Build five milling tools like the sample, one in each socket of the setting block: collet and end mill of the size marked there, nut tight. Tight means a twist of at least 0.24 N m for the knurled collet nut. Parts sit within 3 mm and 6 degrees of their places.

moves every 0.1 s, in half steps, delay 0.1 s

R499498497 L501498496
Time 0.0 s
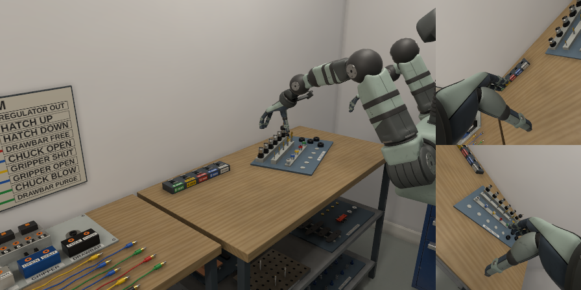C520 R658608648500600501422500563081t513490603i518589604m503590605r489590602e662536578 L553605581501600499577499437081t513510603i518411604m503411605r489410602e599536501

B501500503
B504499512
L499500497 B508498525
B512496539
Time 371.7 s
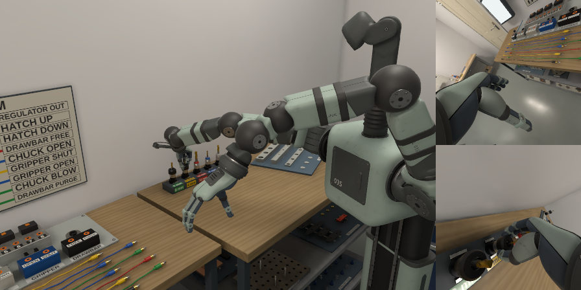C520 R459656616501600500537499593025t508521604i521556605m506561605r491535549e512592555 L495605424501600500593499538081t513510603i518411604m503411605r489410602e587536426

Ri497490497r500501498
hold
hold
Rt510523492i498490497m499485495
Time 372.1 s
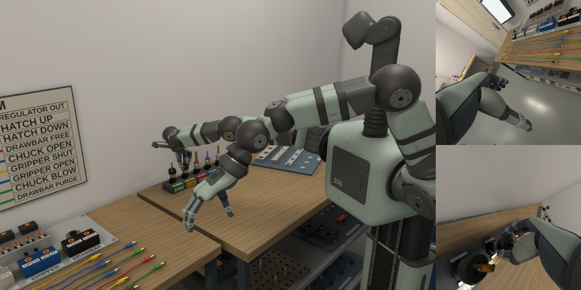C520 R459656616501600501540499591025t508521604i520556605m506561606r491536547e512595556 L495605424501600500593499537081t513510603i518411604m503411605r489410602e587536426

Rt504510498i499496499m500493498
Rt499500500i500501500m500500501
Rt500499500m500501500
hold
Rt500500499i499500500m500501500
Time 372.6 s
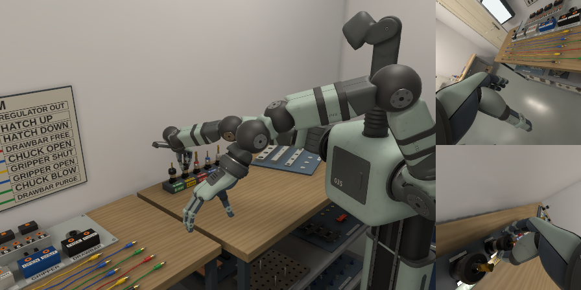C520 R460656615501600500541499591029t508519604i521558605m506562606r491536547e512595556 L495605424501600500593499537081t513510603i518411604m503411605r489410602e587536426

Rt500499500i499502500m500502500
Rt501494500i499506500m500505500r500499502
Rt503492500i499508499m499506499r500499504
Rt504495500m499503499r500499504
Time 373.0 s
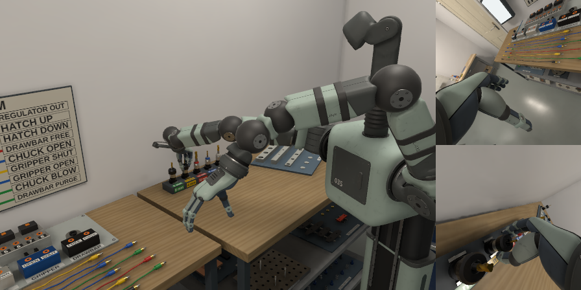C520 R460656615501600500541499591034t508517604i520562605m506565606r491536547e512595556 L495605424501600500593499537081t513510603i518411604m503411605r489410602e587536426

Ri500502500r500499505
Rt502500501m500498500r500499504
Rr500499503
Rr500500502
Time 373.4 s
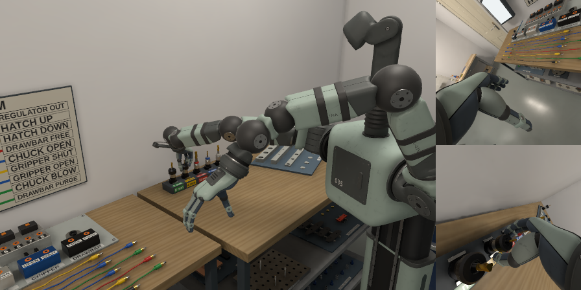C520 R460656615501600500541499591043t512512604i520567605m505567605r491534553e512595556 L495605424501600500593499537081t513510603i518411604m503411605r489410602e587536426

hold
hold
R505480497
R505460497
R505440497500494500500
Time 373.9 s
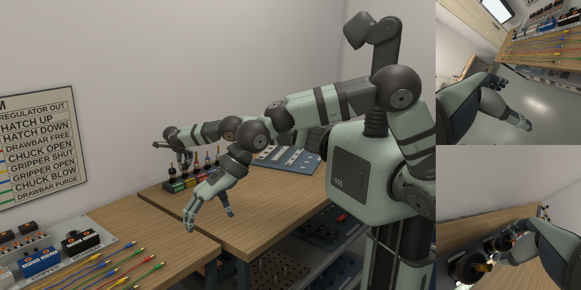C520 R460655615501600500541499591042t512512605i520566605m505566605r491534555e512595555 L495605424501600500593499537081t513510603i518411604m503411605r489410602e587536426

R506432499500486500500
R508440498498466501500
R510456497500444500500
R510468494500424500500
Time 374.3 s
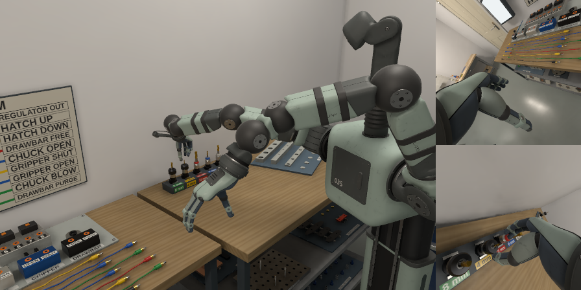C520 R460643616501600500530500595042t512512605i520566605m505566605r491534555e514581554 L495605424501600500593499538081t513510603i518411604m503411605r489410602e587536426

R511472491501414502500
R511476491499416503500
R508480493499426503500
R507486496500446500500
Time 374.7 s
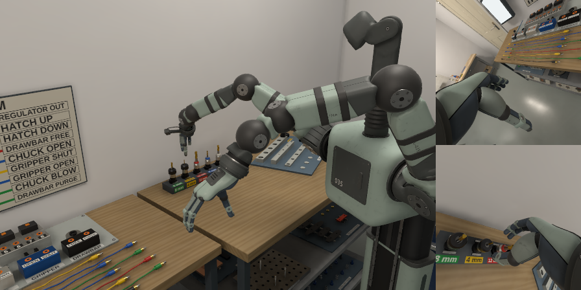C520 R462637614500600501474499596042t512512605i520566605m505566605r491534555e526558560 L495605424501600500593499537081t513510603i518411604m503411605r489410602e587536426

R505490497500464500500
R503494498500482500500
R503496498
hold
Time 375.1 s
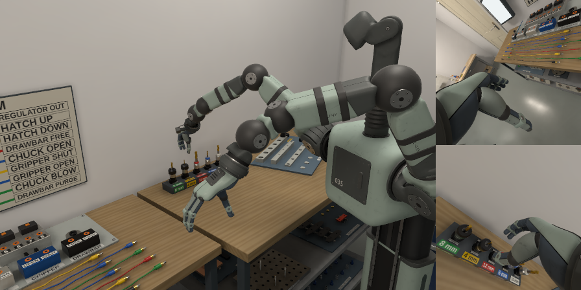C520 R462635614500600501447499585042t512512605i520566605m505566605r491534555e533553564 L495605424501600500593499537081t513510603i518411604m503411605r489410602e587536426

hold
hold
R502496499
hold
R502498499
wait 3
B498499495
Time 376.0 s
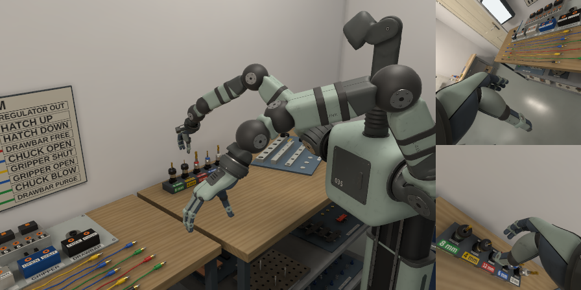C520 R462635614500600501447499585042t512512605i520566605m505566605r491534555e533553564 L495605424501600500593499537081t513510603i518411604m503411605r489410602e587536426

B492496481
B483492463
R507498508 B476490448
B473488440
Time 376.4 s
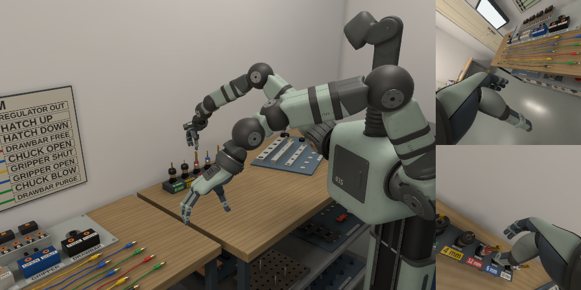C520 R474635628501600501453499588042t512512605i520566605m505566605r491534555e539553572 L493605435502600501595498531081t513510603i518411604m503411605r489410602e586536431

B473488440
B478490451
B485494467
B493497483
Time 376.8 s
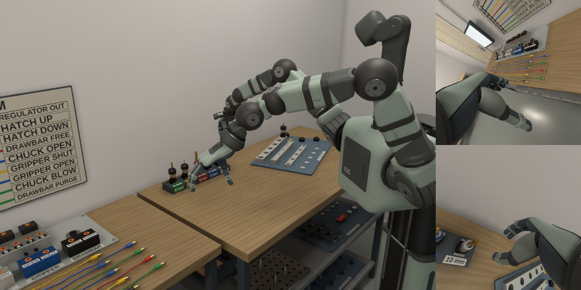C520 R507636659500600500468500595042t512512605i520566605m505566605r491534555e561553592 L495604467501600500599499515081t513510603i518411604m503411605r489410602e584536445

B495496485
B490491472
B482486454
B477483443
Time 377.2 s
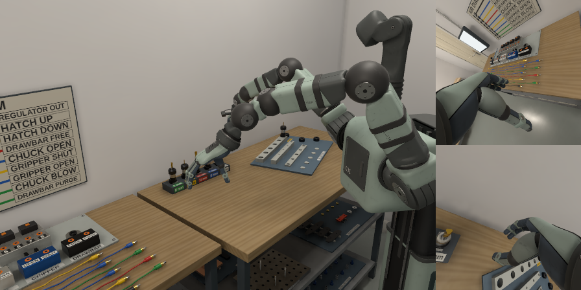C520 R518635667501600502474499597042t512512605i520566605m505566605r491534555e570553599 L493606475502600501600498509081t513510603i518411604m503411605r489410602e583536451

B476482440
B479483446
B484487459
B492494478
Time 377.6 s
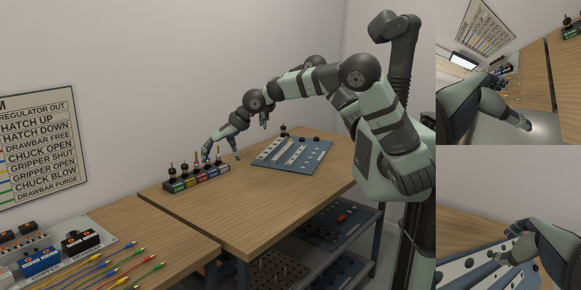C520 R558636695500600500490500600042t512512605i520566605m505566605r491534555e595553616 L502604510501600499600499492081t513510603i518411604m503411605r489410602e584536468

hold
hold
hold
hold
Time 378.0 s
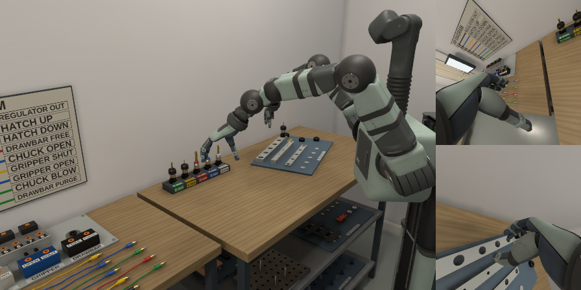C520 R560635695501600501492499600042t512512605i520566605m505566605r491534555e600553619 L501605511502600500600498490081t513510603i518411604m503411605r489410602e584536471

hold
hold
hold
hold
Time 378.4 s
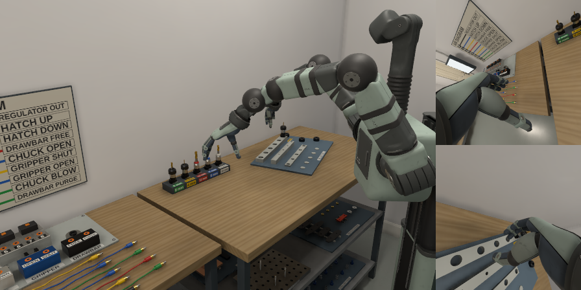C520 R562635697500600500493500600042t512512605i520566605m505566605r491534555e601553619 L502604513501600500599499490081t513510603i518411604m503411605r489410602e584536472

R517504506t500499500i500501500m500502500 L500500496
R541514524
R569528545m500501500
R586536558
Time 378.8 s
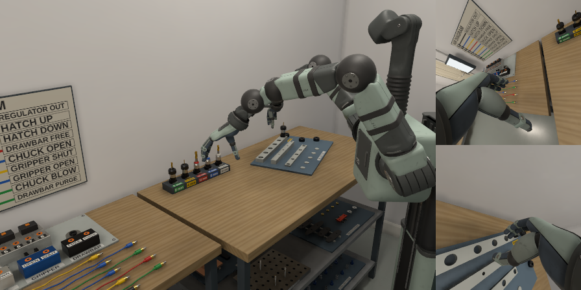C520 R566637700501600501492499600044t512511605i520567605m505568605r491534555e602553621 L502605512501600500600499490081t513510603i518411604m503411605r489410602e584536472

R598542566
R601542568
R603542569
R605542570
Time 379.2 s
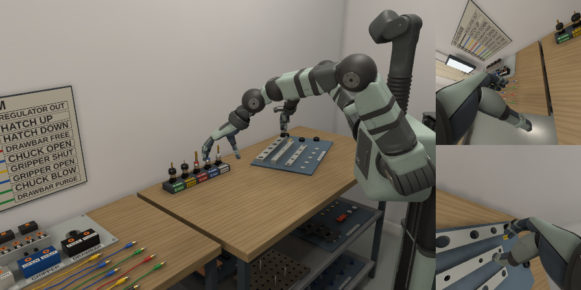C520 R586646714501600500492500600044t512511605i520567605m505568605r491534555e611560631 L502605513501600500600499490081t513510603i518411604m503411605r489410602e584536472

R605544570
R603544569
R589540561
R575536549
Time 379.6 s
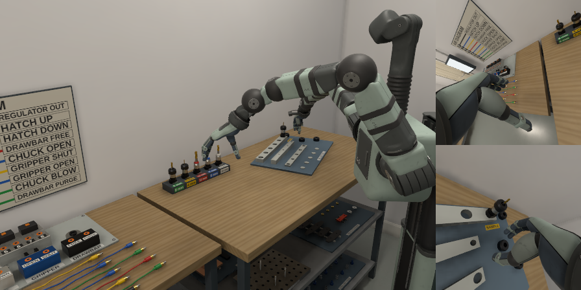C520 R607656729501600500492500600044t512511605i520567605m505568605r491534555e621573640 L502605513501600500600499490081t513510603i518411604m503411605r489410602e584536472

R550530530502500501500
R526524512
R509512501
R504502498
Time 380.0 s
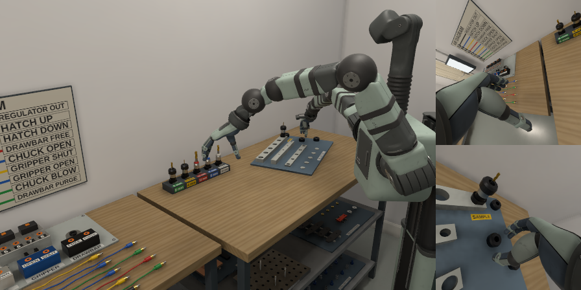C520 R616662735501600500492500600044t512511605i520567605m505568605r491534555e627585644 L502605513501600500600499490081t513510603i518411604m503411605r489410602e584536472

hold
hold
hold
hold
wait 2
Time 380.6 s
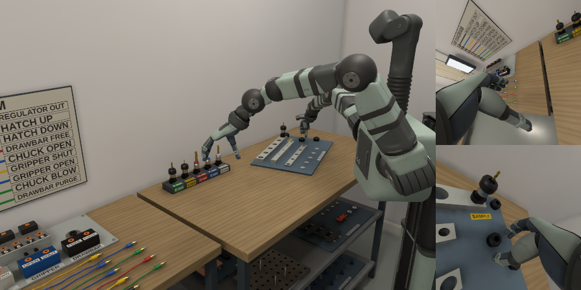C520 R616663735501600501492499600044t512511605i520567605m505568605r491534555e627586644 L502605513501600500600499490081t513510603i518411604m503411605r489410602e584536472

hold
hold
R502496494
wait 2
R502498497
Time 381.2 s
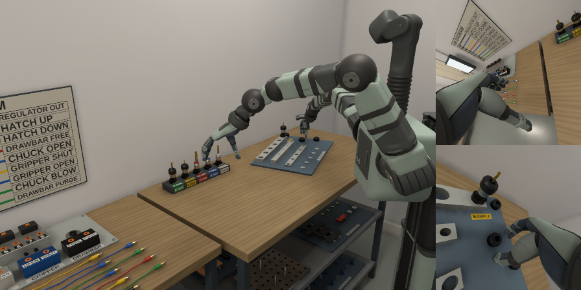C520 R616663735501600501492499600044t512511605i520567605m505568605r491534555e627586644 L502605513501600500600499490081t513510603i518411604m503411605r489410602e584536472

hold
R497504501
R492514509
R489522514
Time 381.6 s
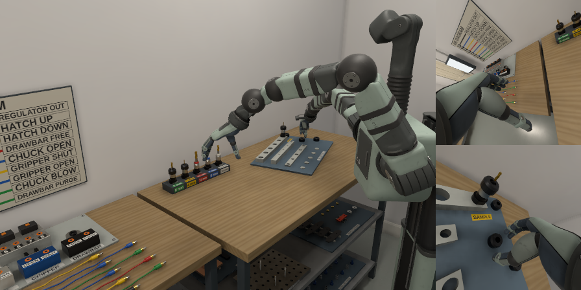C520 R615663736501600501492499600044t512511605i520567605m505568605r491534555e627587644 L502605513501600500600499490081t513510603i518411604m503411605r489410602e584536472

R494528513
R499532504
R506528499
R503514495
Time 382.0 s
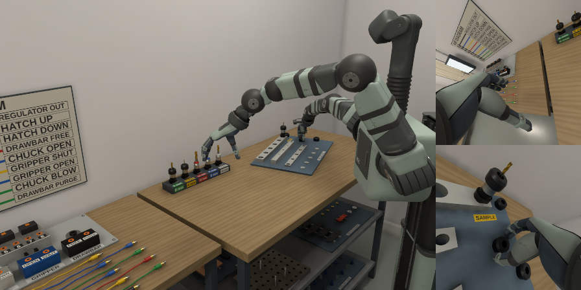C520 R614670739501600501492500600044t512511605i520567605m505568605r491534555e626598645 L502605513501600500600499490081t513510603i518411604m503411605r489410602e584536472

hold
hold
Rt500503500i500497500m500497500
Rt500505500i500495500m500495500
Rt500505500m500495500
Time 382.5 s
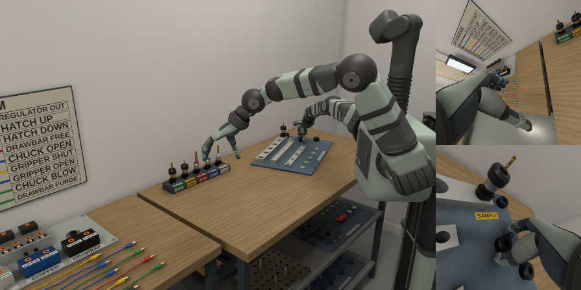C520 R614671739501600501492499600043t512511605i520567605m505567605r491534555e626601645 L502605513501600500600499490081t513510603i518411604m503411605r489410602e584536472

Rt500505500i500496500m500495500
Rt500505500i500496500m500496500
Rt500501499i500500501m500499500
Rt501514497i499494499m500494498r500500499
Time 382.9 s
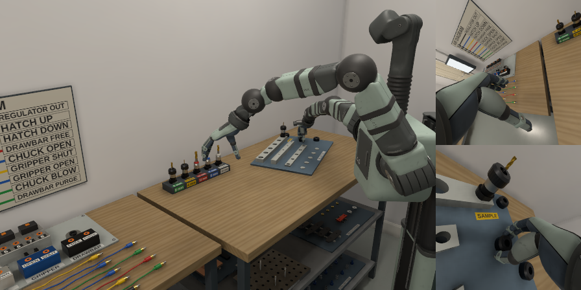C520 R614671738501600501492499600032t512516605i520561605m505561605r491534555e626601645 L502605513501600500600499490081t513510603i518411604m503411605r489410602e584536472

Rt502525493i499488497m500488496r500500497
Rt503528491i499486496m500486495
Rt502524492m500487496r500500498
Rt501519495i498490498m500490497r500500498
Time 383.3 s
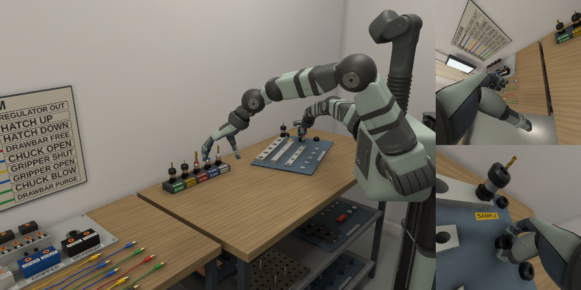C520 R614671739501600501492499600026t513520604i520559605m505559605r491534553e626601645 L502605513501600500600499490081t513510603i518411604m503411605r489410602e584536472

Rt500510498i499494499m499494499r500500498
Rt500507499i499496500m500495499r500500498
Rt500499500i499500500m500499500r500500498
Rr500501499
R504496493r500500502
